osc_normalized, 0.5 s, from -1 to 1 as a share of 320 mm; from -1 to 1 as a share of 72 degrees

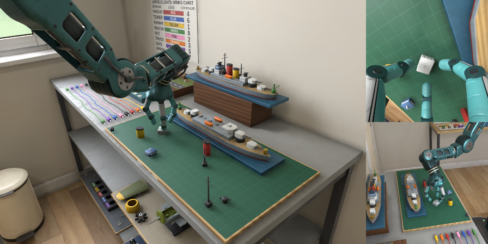R 469 230 56, 0 0 -100, 57 -82 0, 49, tips 0 -33 153, 28 16 153, -28 16 153. Base. Camera 57 -527 491, 49 74 -46, 82 -57 -5

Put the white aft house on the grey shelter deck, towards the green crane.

[-0.015, 0.016, 0.005, 0.001, -0.002, -0.599, 0.34, 0.000, 0.000, 0.000, 0.000, 0.000, 0.000, 0.000, 0.000, 0.000, 0.000, 0.000, 0.000]
